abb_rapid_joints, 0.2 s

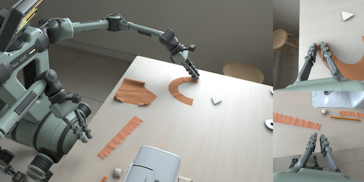R joints 96 46 -88 141 -118 103 106, 468 -153 65, 59 -16 -79, -27 -96 0, 12. L joints 72 57 -66 80 -119 58 28, 762 408 22, 67 4 -74, 6 -100 0, 15. Torso joints 222. Camera 833 -577 768, -27 69 -67, 93 37 1
T_ROB_R: MoveAbsJ [96.4,46.1,-87.7,140.7,-117.8,102.8,105.9], vmax, fine, tool0;
T_ROB_R: g_MoveTo 12.4;
T_ROB_L: MoveAbsJ [72.1,57.2,-66.1,80.3,-119.3,58.5,27.8], vmax, fine, tool0;
T_ROB_L: g_MoveTo 15.0;
Set_torso [221.6];

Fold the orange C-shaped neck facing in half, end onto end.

T_ROB_R: MoveAbsJ [96.4,46.0,-87.7,140.4,-117.7,102.8,105.7], vmax, fine, tool0;
T_ROB_L: MoveAbsJ [71.8,56.9,-66.5,79.6,-119.1,58.5,27.5], vmax, fine, tool0;
T_ROB_L: g_MoveTo 0.1;
